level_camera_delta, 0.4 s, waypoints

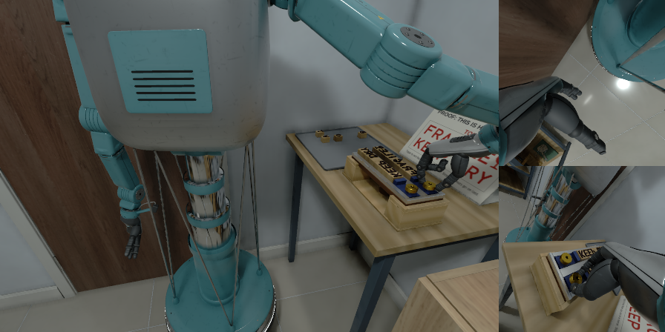R 418 364 500, -4 100 5, -66 -6 75, 10, tips 15 29 124, 15 63 125, 7 45 63. L -435 726 611, -4 57 -82, 25 -79 -56, 96, tips 15 12 123, 21 -106 124, 4 -106 125. Base. Camera 1268, -1 52 85, 100 3 0

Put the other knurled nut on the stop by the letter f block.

R499500499500535500490t503514496i502485495m500500500 Lt500500500 B500500500
